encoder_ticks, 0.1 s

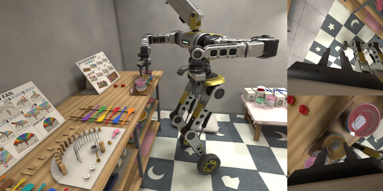R joints 89 45 -95 119 -100 92 -44, 388 -175 118, 8 -13 -99, -88 -47 -1, 53. L joints 76 105 -74 128 -85 90 14, 264 420 165, 0 0 -100, -15 -99 0, 32. Torso joints 380. Base. Camera 675 1127 552, -18 -89 -43, -97 24 -9
3057,2562,972,3402,913,3090,1550,53,2912,3247,1207,3504,1076,3070,2213,32,380,0,0,2048

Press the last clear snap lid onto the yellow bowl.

3062,2564,976,3405,921,3095,1549,43,2913,3247,1209,3504,1078,3072,2213,32,380,0,0,2048
